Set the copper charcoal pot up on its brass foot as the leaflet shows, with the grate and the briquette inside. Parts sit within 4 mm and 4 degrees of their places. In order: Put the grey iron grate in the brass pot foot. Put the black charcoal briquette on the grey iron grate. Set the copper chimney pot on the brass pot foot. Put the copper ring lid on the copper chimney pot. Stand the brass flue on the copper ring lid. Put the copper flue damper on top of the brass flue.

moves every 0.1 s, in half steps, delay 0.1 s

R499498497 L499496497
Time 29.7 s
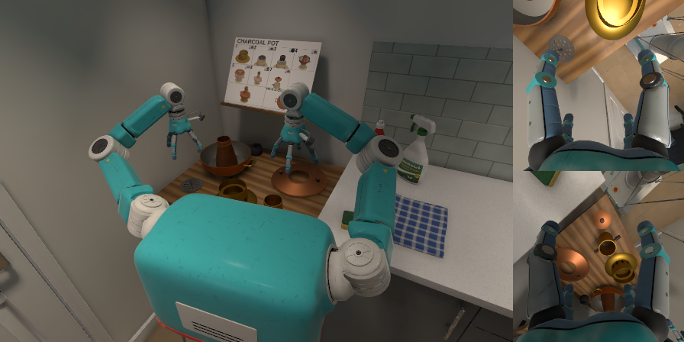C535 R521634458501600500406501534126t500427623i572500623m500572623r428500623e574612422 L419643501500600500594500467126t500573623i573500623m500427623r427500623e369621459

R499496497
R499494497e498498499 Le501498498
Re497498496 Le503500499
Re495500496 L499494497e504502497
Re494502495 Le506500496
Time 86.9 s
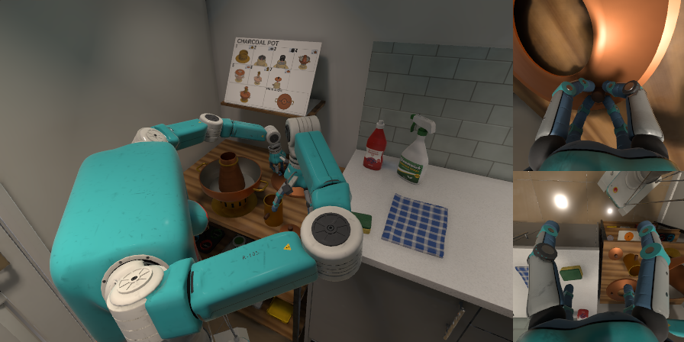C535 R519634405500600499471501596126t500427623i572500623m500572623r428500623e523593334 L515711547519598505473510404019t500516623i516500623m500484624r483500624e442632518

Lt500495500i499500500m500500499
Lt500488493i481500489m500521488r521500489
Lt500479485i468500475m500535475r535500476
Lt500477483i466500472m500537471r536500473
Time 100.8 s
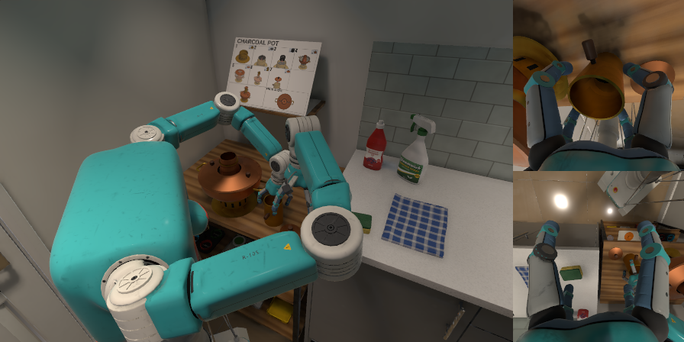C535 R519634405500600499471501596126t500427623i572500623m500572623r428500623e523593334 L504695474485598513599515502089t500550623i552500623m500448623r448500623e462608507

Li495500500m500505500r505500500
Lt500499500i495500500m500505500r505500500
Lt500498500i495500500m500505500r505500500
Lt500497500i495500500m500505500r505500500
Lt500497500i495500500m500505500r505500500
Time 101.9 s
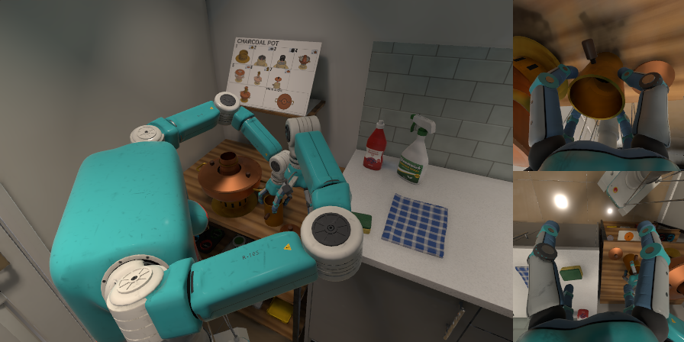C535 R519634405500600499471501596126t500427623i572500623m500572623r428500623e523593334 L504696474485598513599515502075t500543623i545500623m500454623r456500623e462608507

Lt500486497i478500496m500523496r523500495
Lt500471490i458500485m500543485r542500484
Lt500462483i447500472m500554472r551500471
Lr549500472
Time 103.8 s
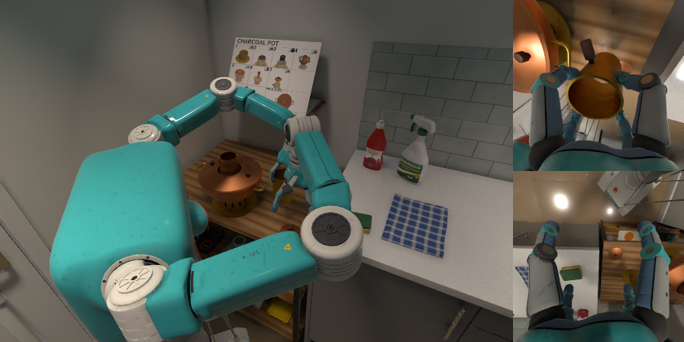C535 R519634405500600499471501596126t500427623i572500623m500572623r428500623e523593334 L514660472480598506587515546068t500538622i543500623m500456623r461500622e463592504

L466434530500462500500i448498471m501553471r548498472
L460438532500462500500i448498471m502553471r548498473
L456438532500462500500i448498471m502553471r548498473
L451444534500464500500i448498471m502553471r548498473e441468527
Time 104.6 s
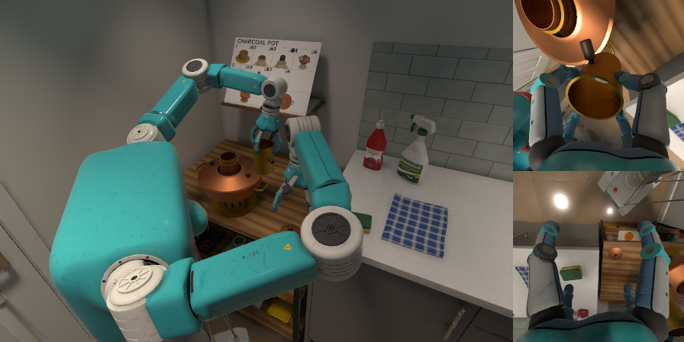C535 R519634404500600499471501596126t500427623i572500623m500572623r428500623e523593334 L495636485481598494549515586068t500538622i543500623m500456623r461500622e439579516

L431462542500462500500i448498471m502553471r548498473
L425468546500462500500i448498471m502553471r548498473
L417474549500464500500i448498471m502553471r547498473
L411484548500466500500i448498471m502553471r547497473
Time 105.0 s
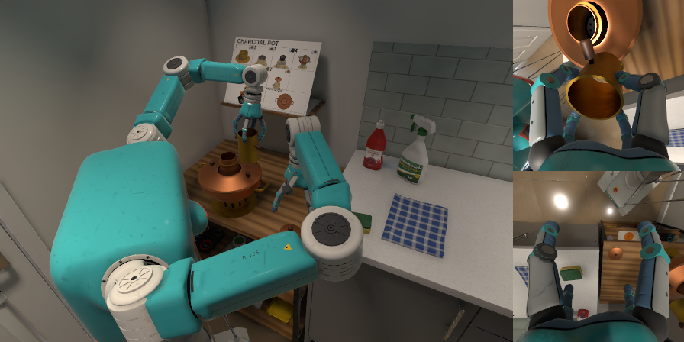C535 R519634404500600499471501596126t500427623i572500623m500572623r428500623e523593334 L481629495483598488523515596068t500538622i543500623m500456623r462500622e420578522

L411492546501470503500i448498471m502553471r547497473
L427504536501476503500i448497471m502553471r547497473
L450514525500484500500i448497471m503553471r547497473
L476510513i447497470m503553470r547497473
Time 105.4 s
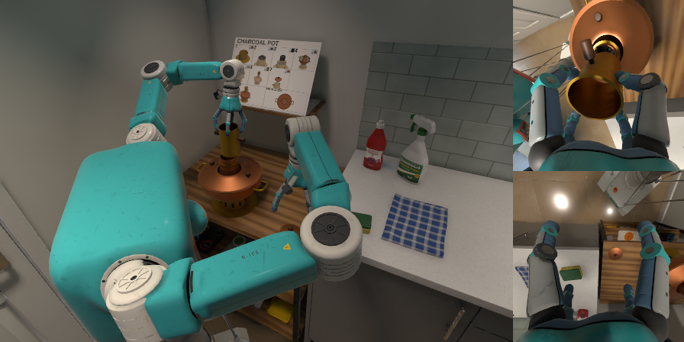C535 R519634405500600499471501596126t500427623i572500623m500572623r428500623e523593334 L463628504486598485500515599068t500538622i543500623m500456623r462500622e399582524

L491502505i447497470m503553470r547497473
L498496499i447497470m503553470r547497473
Li447497470m503553470r547497473
Li447497470m503553470r547497473
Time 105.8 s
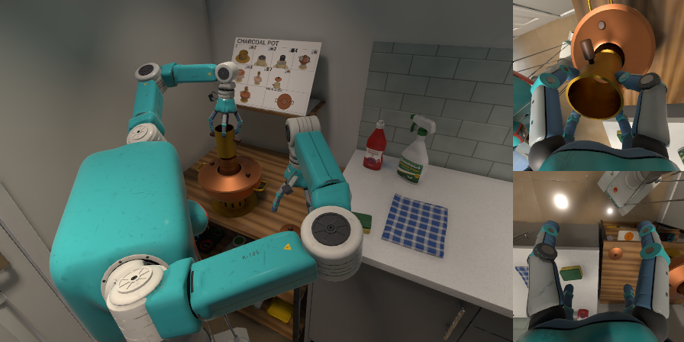C535 R519634405500600499471501596126t500427623i572500623m500572623r428500623e523593334 L460630506487598485498515599068t500538622i543500623m500456623r462500622e395583524

Li447497470m503553470r547497473
L501502498t500467486i447497470m503553470r547497474
L501516498501502498500i447497470m503553470r547497474
L499526497504502497500i447497470m503553470r547497474
L498528499i447497470m503553470r547497474
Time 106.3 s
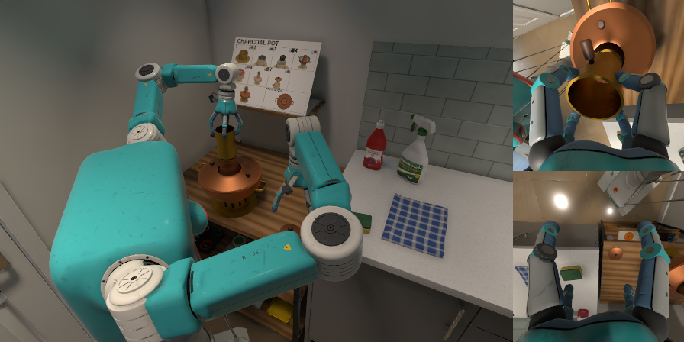C535 R519634404500600499471501596126t500427623i572500623m500572623r428500623e523593334 L460632506487598485498515599068t500538622i543500623m500456623r461500622e396583524

L498524499i447497470m503554470r547497474
L499518497i447497470m503554470r547497474
L498510499i447497469m503554470r547497474
Li447497469m503554469r547497474
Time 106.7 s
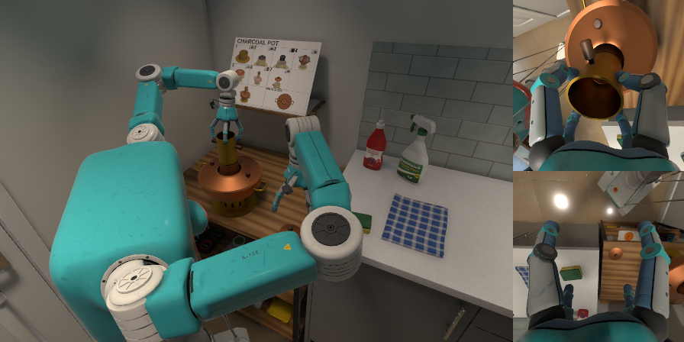C535 R519634405500600499471501596126t500427623i572500623m500572623r428500623e523593334 L460638506488598486499514599068t500538622i543500623m500456623r461500622e395584524

Li447497470m503554470r546497474
Li447497470m503553470r546497474
Li447497470m503554470r546496475
Lt500482496i468498491m502532491r527498492
Lt500501500i499500500m500501500r501500500
L498494499t500501500i501500500m500499500r499500500
L498494499t500502500i502500500m500498500r498500500
L499486497t500503500i502500500m500497500r497500500
L499470497t500509500i507500500m500493500r491500500
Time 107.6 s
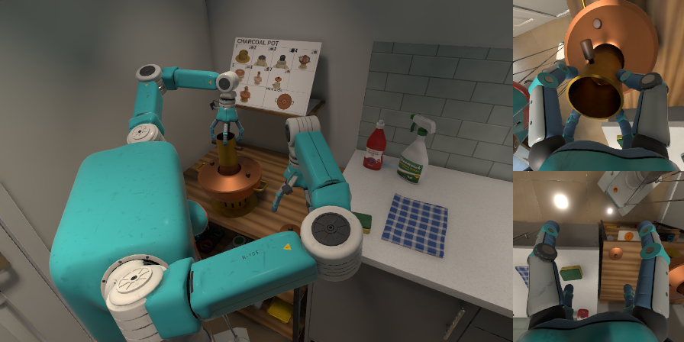C535 R519634405500600499471501596126t500427623i572500623m500572623r428500623e523593334 L460638506488598486499514599074t500541622i546500623m500453623r459500623e395584524

L498458499t500516500i515500500m500487500r484500500
L498452499t500513500i512500500m500491500r487500500
L499462502t500507500i505500500m500496500
L500480500i499500500
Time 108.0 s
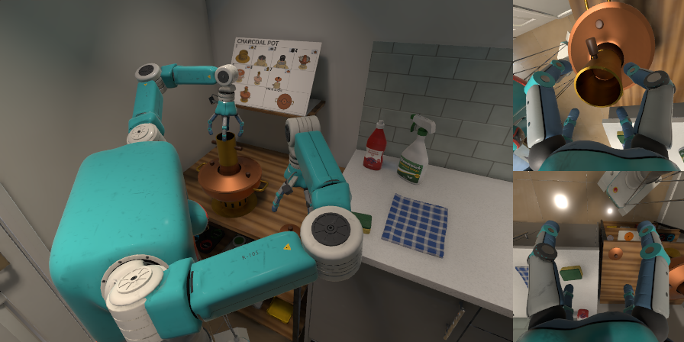C535 R519634404500600499471501596126t500427623i572500623m500572623r428500623e523593334 L460631506488598486499514599098t500555623i558500623m500443623r446500623e395583524

hold
L498496499
hold
L508492493t500490500i492500500m500508500r509500500
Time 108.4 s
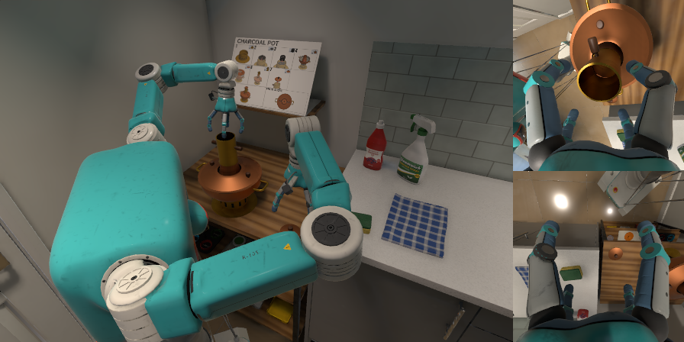C535 R519634405500600499471501596126t500427623i572500623m500572623r428500623e523593334 L460629506488598486499514599100t500556623i557500623m500443623r443500623e396583524

L528486478t500487500i489500500m500512500r513500500
L548490465501502498500i489500500m500512500r512500500
L560502458i489500500m500512500r512500500e563482497
L563518452504500497500t500498500i488500500m500512500r512500500e570482493
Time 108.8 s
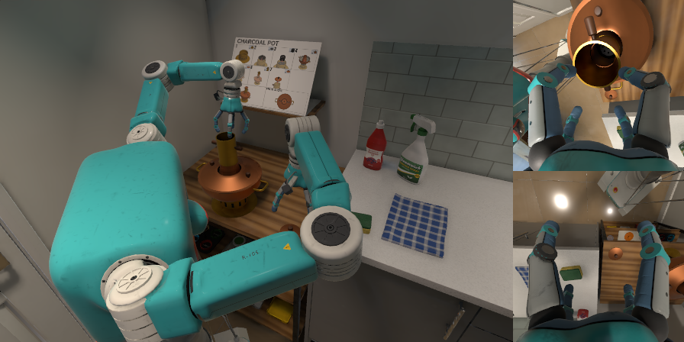C535 R519634404500600499471501596126t500427623i572500623m500572623r428500623e523593334 L468628500488598487500513599077t500544623i547500623m500454623r455500623e402582524

L561530451t500497500i488500500m500512500r512500500e570488493
L559546451504500497500t500491500i488500500m500512500r512500500
L559560451504502495500t500488500i495500500m500505500r505500500
L555570449504502495500t500488500i494500500m500505500r505500500
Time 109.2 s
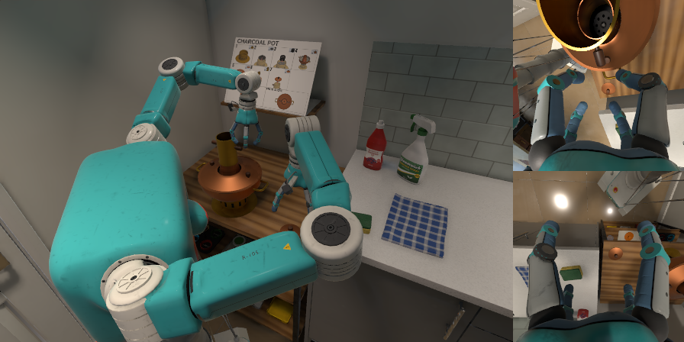C535 R519634404500600499471501596126t500427623i572500623m500572623r428500623e523593334 L482636490489599490500511599057t500538623i533500623m500468623r469500623e418579523

L553576450504500495500t500497499i492500498m500508498r507500498
L550580451504500495500t500487495i474500490m500526490r525500490
L548582454504502495500t500497500i494500499m500505499r505500499
L547580456505502494500t500486496i484500493m500515493r516500493e572526475
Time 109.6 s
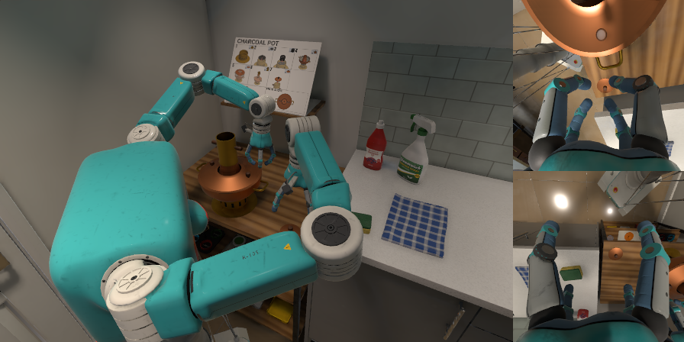C535 R519634404500600499471501596126t500427623i572500623m500572623r428500623e523593334 L493654480492599493501507600029t500525620i518500619m500483619r483500619e435583519

L546578455505500494500t500504503i512500505m500488505r487500505e572528470
L546576455504500495500i512500504e571536467
L544578454504502495500e568540464
L544580454504502495500
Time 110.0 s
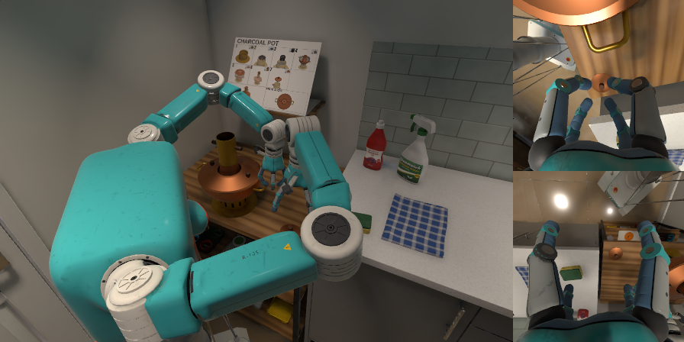C535 R519634404500600499471501596126t500427623i572500623m500572623r428500623e523593334 L504672470495600497502503600037t500527623i524500623m500476623r476500622e451590513

L542578454504500495500
L537578455503500495500i501500500
L532578456503500495500m500499500
L526572464
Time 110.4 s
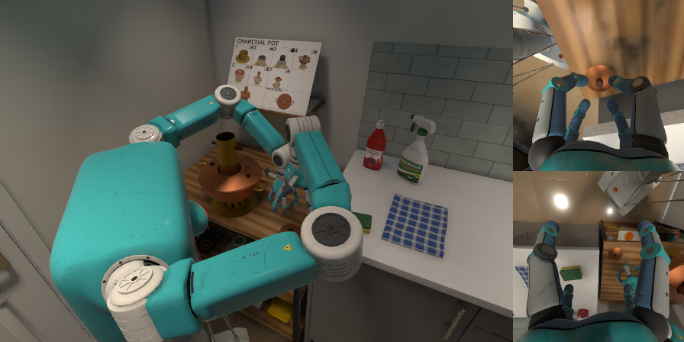C535 R519634404500600499471501596126t500427623i572500623m500572623r428500623e523593334 L513690461498600499503501600042t500528623i528500623m500473623r472500623e465600504

L521558475503500499500
L510536487
L503514495
hold
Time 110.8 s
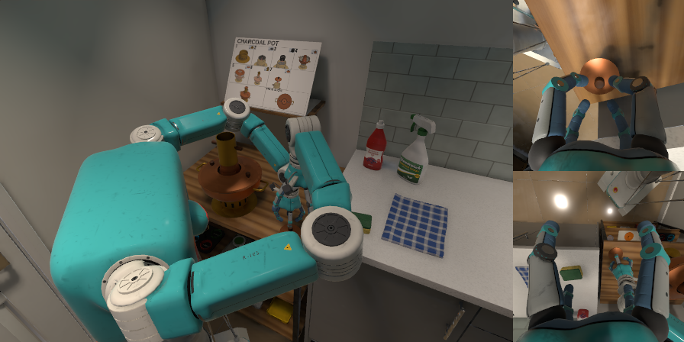C535 R519634404500600499471501596126t500427623i572500623m500572623r428500623e523593334 L517701456498600501503499600043t500528623i528500623m500472623r472500623e471610497

hold
hold
L502514496
L505532494
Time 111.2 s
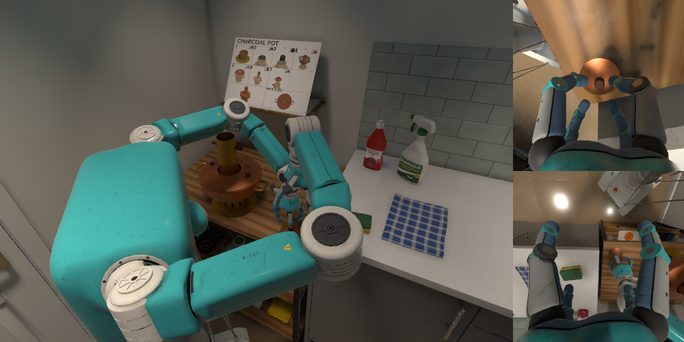C535 R519634404500600499471501596126t500427623i572500623m500572623r428500623e523593334 L517701456498600501502499600043t500528623i528500623m500472623r472500623e471610496

L504538495
L504534497
L501526498
L500518500
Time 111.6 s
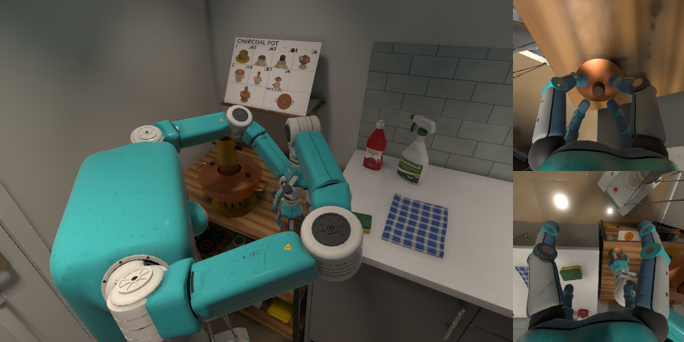C535 R519634405500600499471501596126t500427623i572500623m500572623r428500623e523593334 L518710455498600501502499600043t500528623i528500623m500472623r472500623e473616494

L498508499
hold
hold
Lt500495500i496500500m500505500r504500500
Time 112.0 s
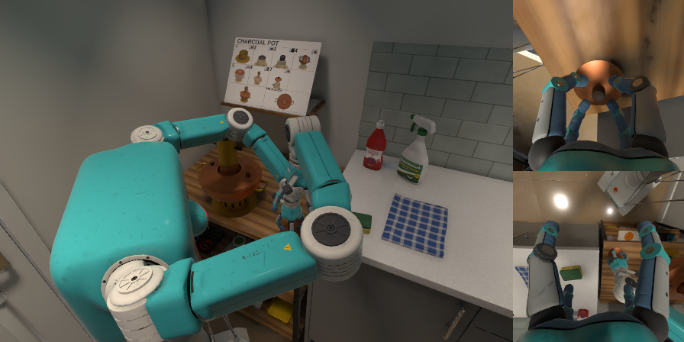C535 R519634405500600499471501596126t500427623i572500623m500572623r428500623e523593334 L518712455498600501503499600043t500528623i528500623m500472623r472500623e473618493

Li495500500m500506500r505500500
Lt500494500i495500500m500506500r505500500
Lt500494500i495500500m500506500r505500500
Lt500494500i495500500m500506500r505500500
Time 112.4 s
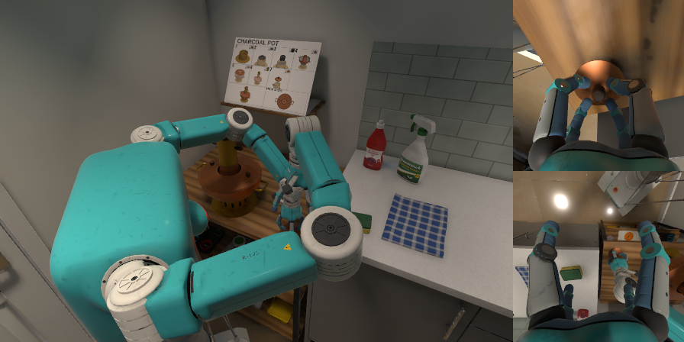C535 R519634405500600499471501596126t500427623i572500623m500572623r428500623e523593334 L518712455498600501503499600032t500522623i524500623m500477624r476500623e473618493

Lt500494500i495500500m500506500r506500500
Lt500494500i495500500m500506500r506500500
Lt500494500i495500500m500506500r506500500
Lt500494500i495500500m500506500r506500500
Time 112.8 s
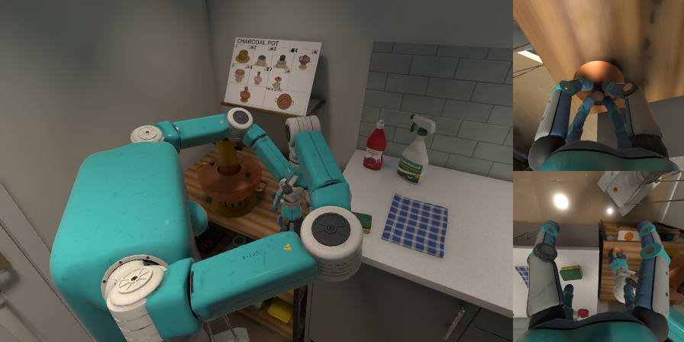C535 R519634405500600499471501596126t500427623i572500623m500572623r428500623e523593334 L518712455498600501503499600018t500515624i518500623m500484624r483500624e473618493

Lt500500499i494500500m500502499r506500500
Lt500500499i496500500r506500500
Lt500484491i481500489m500522487r519500488
Lt500471481i465500472m500538471r535500471
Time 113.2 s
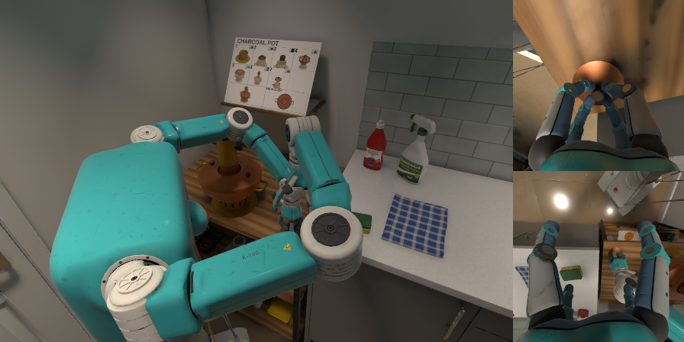C535 R519634404500600499471501596126t500427623i572500623m500572623r428500623e523593334 L518711455498600501502499600017t500515624i516500624m500485624r486500625e473618493

Lt500465470i457500454m500545453r542500453
Lt500466471i458500456m500544454r541500455
L498492499i459500457m500544455r541500456
L496472503t500467472
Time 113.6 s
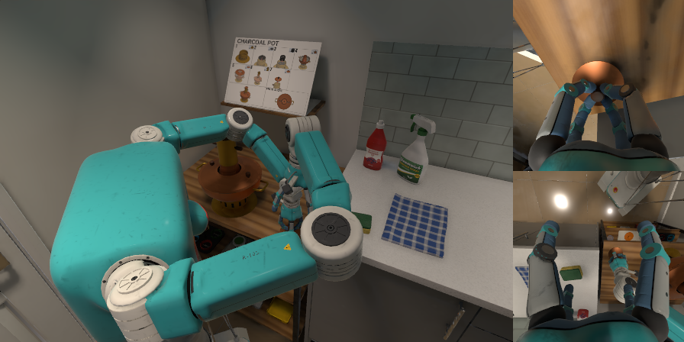C535 R519634405500600499471501596126t500427623i572500623m500572623r428500623e523593334 L518712455498600501503499600012t500512623i514500623m500487623r488500623e473618493

L493448505
L482424514
Re500498500 L472406522e471430537
L467398528e462426542
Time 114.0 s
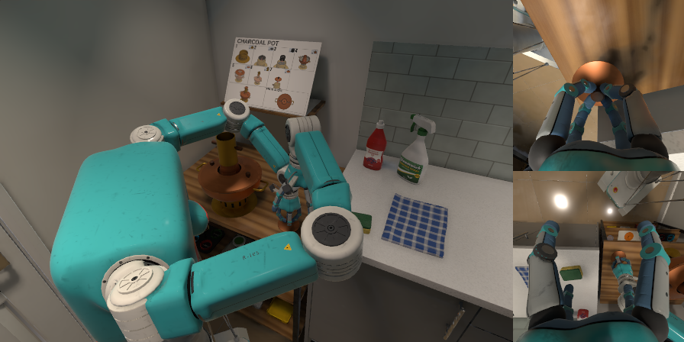C535 R519634404500600499471501596126t500427623i572500623m500572623r428500623e523593334 L516700457498600501502499600012t500512623i514500623m500487623r488500623e471611497

L464398529e456430541
L460402532500500500500e450436540
L459404534e443440540
L458404533500498500500e438442537
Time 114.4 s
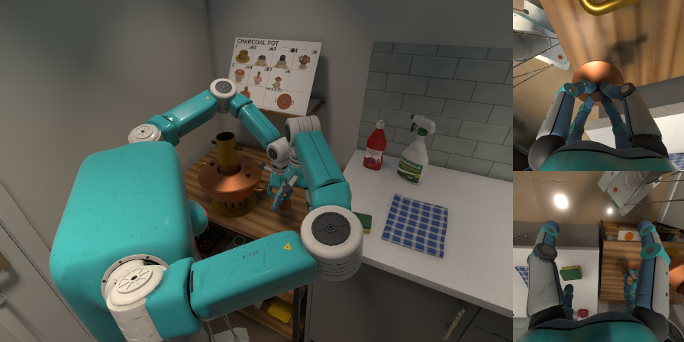C535 R519634405500600499471501596126t500427623i572500623m500572623r428500623e523593334 L508679464499600501502499600012t500512623i514500623m500487623r488500623e462595506

L457400535
L455402534
L455404534
L454404536499498502500
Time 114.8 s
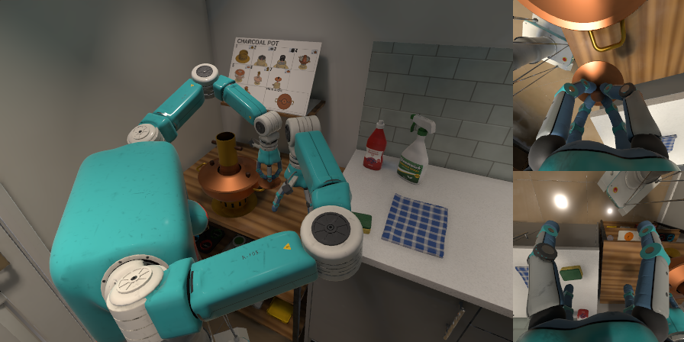C535 R519634405500600499471501596126t500427623i572500623m500572623r428500623e523593334 L499658471499600501501499600012t500512623i514500623m500487623r488500623e447584513

L451404537
L448406539
L445408540
L441414545502498501500
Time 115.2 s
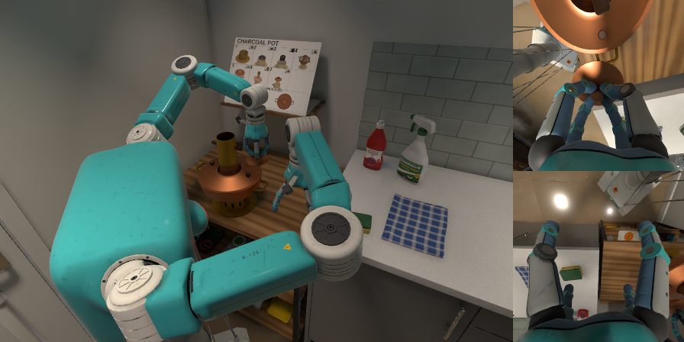C535 R519634405500600499471501596126t500427623i572500623m500572623r428500623e523593334 L489638480499600500501500600012t500512623i514500623m500487623r488500623e431577518

L437422552
L432436559
L427450560
L425470564
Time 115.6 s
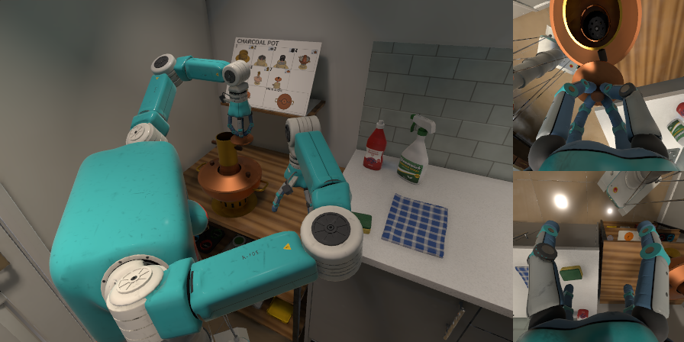C535 R519634405500600499471501596126t500427623i572500623m500572623r428500623e523593334 L475624492499600501500499600012t500512623i514500623m500487623r488500623e413576522

L430488562500498500500
L445504551
L461514535
L481510517
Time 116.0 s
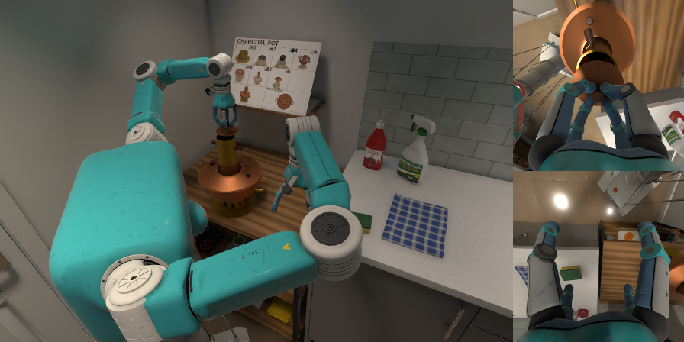C535 R519634405500600499471501596126t500427623i572500623m500572623r428500623e523593334 L462623504499600501499499600012t500512623i514500622m500487623r488500623e395581523

hold
hold
L498496499
L498498499
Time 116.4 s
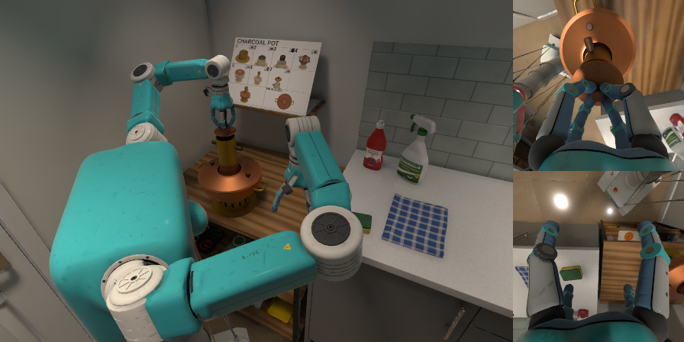C535 R519634404500600499471501596126t500427623i572500623m500572623r428500623e523593334 L460624505499600501499499600012t500512623i514500622m500487623r488500623e392582523

L498510499
L498522499498500499500
L497524501t500467473i459500457m500543456r541500455
L497516501
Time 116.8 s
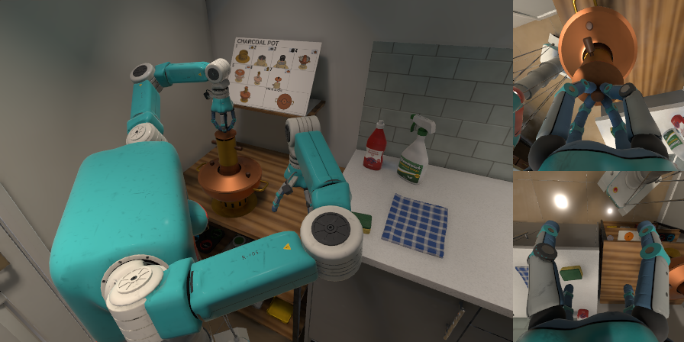C535 R519634404500600499471501596126t500427623i572500623m500572623r428500623e523593333 L460627505499600500499500600012t500512623i514500622m500487623r488500623e391583523

L498506499
L499500497
hold
hold
L498498499t500474481i465500470m500537470r535500469
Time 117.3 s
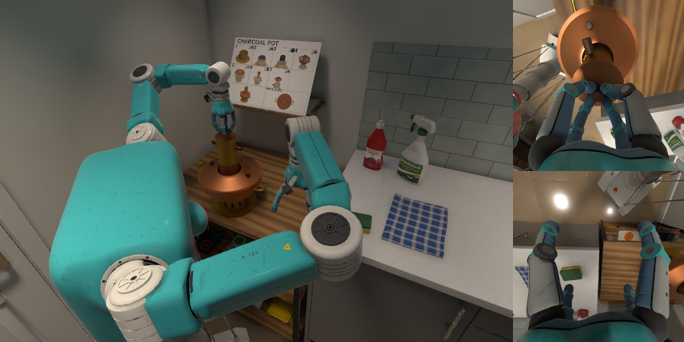C535 R519634404500600499471501596126t500427623i572500623m500572623r428500623e523593333 L460629505499600500499500600012t500512623i514500622m500487623r488500623e391583523

L498496499t500490495i486500492m500515492r515500492
Lt500501500i501500500m500499500r499500500
L498492499t500502500i502500500m500498500r498500500
L496476498t500503500i502500500m500497500r498500500
L496460498t500503499i503500499m500497499r497500499
L496468498t500512499i512500499m500489499r488500499
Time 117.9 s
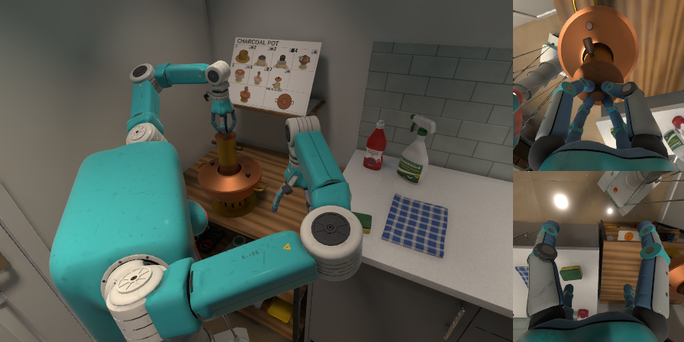C535 R519634405500600499471501596126t500427623i572500623m500572623r428500623e523593334 L460627505499600500499500600018t500515623i517500623m500484624r485500624e391583523

Lt500512500i512500500m500488500r487500500
hold
hold
L495482487t500504500i504500500m500496500r495500500
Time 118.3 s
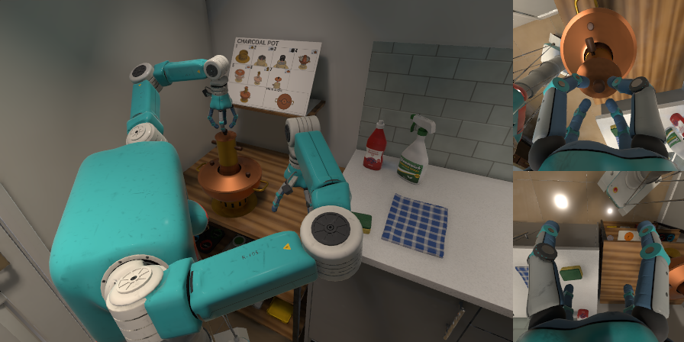C535 R519634405500600499471501596126t500427623i572500623m500572623r428500623e523593334 L460624505499600500499500600040t500527623i527500623m500473623r474500623e391583523

L490468469500502500500t500511500i511500500m500489500r488500500
L485466444t500519500i519500500m500481500r481500500
L481472424500504500500t500520500i520500500m500480500r480500500
L477470414500506500500
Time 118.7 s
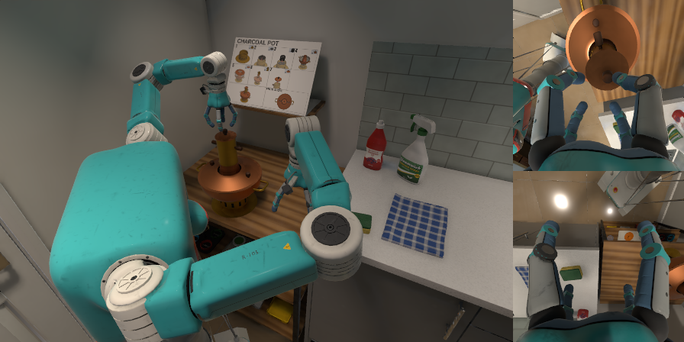C535 R519634405500600499471501596126t500427623i572500623m500572623r428500623e523593334 L458619498499600500500500600062t500538623i537500623m500463624r463500623e392581523

L475466408499506502500i508500500e526470492
L475466408499504502500
L477468414500504500500r498500500
L482476431
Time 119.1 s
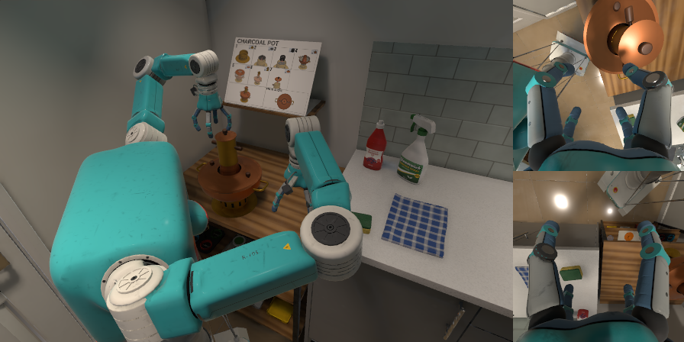C535 R519634404500600499471501596126t500427623i572500623m500572623r428500623e523593334 L453613479499600501504499600089t500551623i551500623m500449624r449500623e398576521

L488482450497502501500
L492490474
L497494492
L498496499
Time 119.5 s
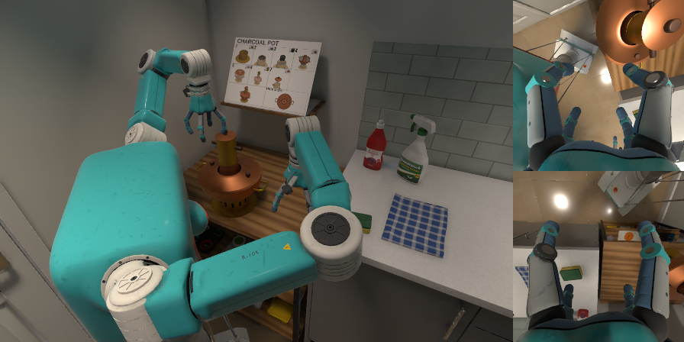C535 R519634404500600499471501596126t500427623i572500623m500572623r428500623e523593334 L451610468498600500505500600089t500552623i552500623m500449623r448500623e403571519

hold
hold
hold
hold
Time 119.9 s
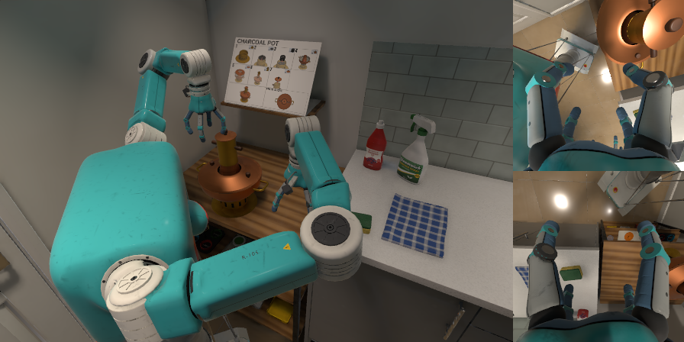C535 R519634404500600499471501596126t500427623i572500623m500572623r428500623e523593334 L451610468498600500506500600089t500552623i552500623m500449623r448500623e403571519

hold
hold
hold
hold
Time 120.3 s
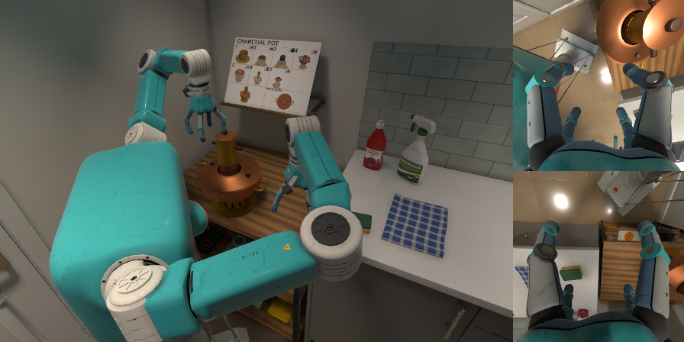C535 R519634404500600499471501596126t500427623i572500623m500572623r428500623e523593334 L451610468498600500505500600089t500552623i552500623m500449623r448500623e403571519

done
